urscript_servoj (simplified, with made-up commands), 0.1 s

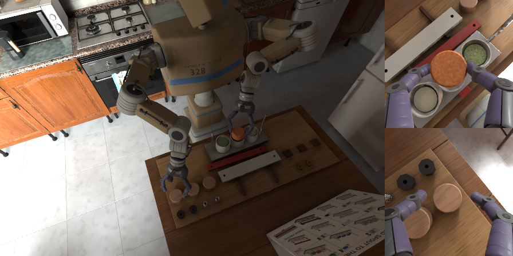R joints 107 25 -124 84 -69 -15 -82, 546 -351 75, 41 -34 -85, -64 -77 0, 70, tips 0 -44 146, 0 43 147. L joints 114 10 -107 116 -54 -19 -115, 413 5 143, 45 -37 -81, -64 -77 -1, 50, tips 0 33 146, 0 -33 146. Torso joints 525. Base. Camera 868 -324 963, -55 14 -82, 35 94 -7
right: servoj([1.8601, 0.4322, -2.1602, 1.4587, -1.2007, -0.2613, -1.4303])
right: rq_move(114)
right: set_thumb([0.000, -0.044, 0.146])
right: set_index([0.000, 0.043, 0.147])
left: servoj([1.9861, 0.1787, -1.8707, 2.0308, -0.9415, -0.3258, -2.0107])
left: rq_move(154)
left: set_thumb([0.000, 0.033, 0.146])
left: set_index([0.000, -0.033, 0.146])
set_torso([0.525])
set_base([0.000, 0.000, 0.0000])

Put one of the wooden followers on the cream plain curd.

right: servoj([1.8092, 0.4221, -2.1712, 1.4376, -1.1644, -0.2926, -1.4291])
right: rq_move(113)
left: servoj([1.9674, 0.1811, -1.8838, 2.0687, -0.9430, -0.3676, -1.9892])
left: rq_move(183)
left: set_thumb([0.000, 0.019, 0.142])
left: set_index([0.000, -0.013, 0.141])
set_base([0.000, 0.000, -0.0001])
